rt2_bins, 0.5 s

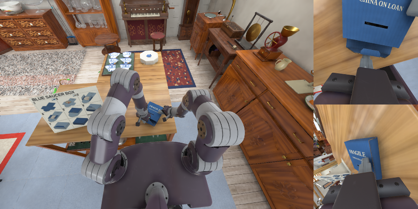R 443 -66 47, 44 58 -68, -40 -55 -73, 0. L 370 64 46, 0 1 -100, -54 -84 -1, 0. Base. Camera 11 -6 814, 55 -4 -83, -8 -100 0

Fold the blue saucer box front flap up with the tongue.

0 128 128 128 128 128 128 255 135 123 132 128 128 128 254 128 128 128
